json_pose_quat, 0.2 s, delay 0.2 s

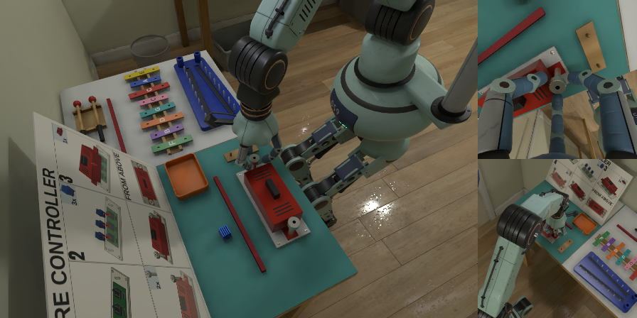R 412 180 870, 0 0 -100, -81 -59 0, 34, tips 0 -25 146, 22 13 146, -22 12 146. Camera 573 555 1420, -19 -56 -81, -94 33 -1
{"arm": {"position": [0.412, 0.180, 0.870], "rotation": [0.002, -0.891, 0.454, 0.002], "gripper": 0.034, "thumb": [0.000, -0.025, 0.146], "index": [0.022, 0.013, 0.146], "middle": [-0.022, 0.012, 0.146]}}

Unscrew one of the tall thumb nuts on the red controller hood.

{"arm": {"position": [0.412, 0.180, 0.869], "rotation": [0.001, -0.892, 0.452, 0.001], "gripper": 0.025, "thumb": [0.000, -0.021, 0.146], "index": [0.018, 0.011, 0.146], "middle": [-0.018, 0.010, 0.146]}}
